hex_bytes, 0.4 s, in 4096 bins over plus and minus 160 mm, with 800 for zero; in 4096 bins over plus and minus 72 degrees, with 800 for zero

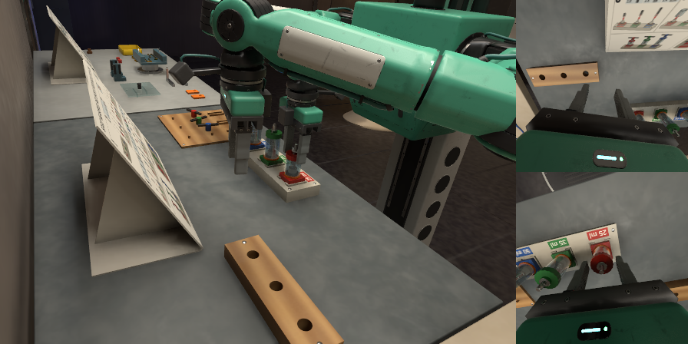R 111 358 764, 0 100 1, 42 0 -91, 52. L -14 268 537, 0 100 0, -22 0 97, 49. Base. Camera 453, 3 48 88, 100 -7 0

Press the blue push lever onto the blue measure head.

7FE7824DC8008008008728008008008008008008E0800800800
